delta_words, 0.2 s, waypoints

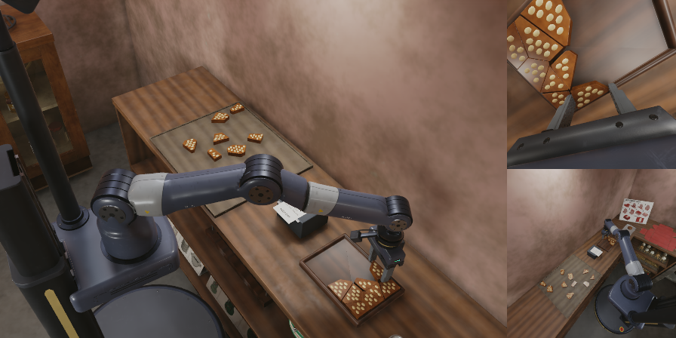R 342 1088 740, 0 100 -1, -30 1 96, 61. Base. Camera 1130, 0 69 72, 100 0 0

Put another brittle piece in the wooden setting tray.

R right 2 near 2 close 4 B500500500
